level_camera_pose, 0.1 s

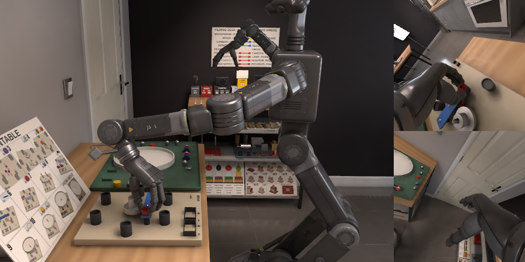R 149 171 1711, 0 100 0, -97 0 24, 96, tips 15 -12 123, 21 106 124, 4 106 125, -13 107 122, -28 104 102. L -131 453 806, 0 100 0, -91 0 41, 17, tips 15 -29 124, 24 -62 125, 6 -61 125, -9 -41 57, -21 -40 52. Base. Camera 524, 0 28 96, 100 -1 0
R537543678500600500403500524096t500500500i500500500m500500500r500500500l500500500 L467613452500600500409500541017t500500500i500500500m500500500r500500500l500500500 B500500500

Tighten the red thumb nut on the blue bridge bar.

L467613451500600500412500548002t503470488i497516494m499513493r499499498l500499499
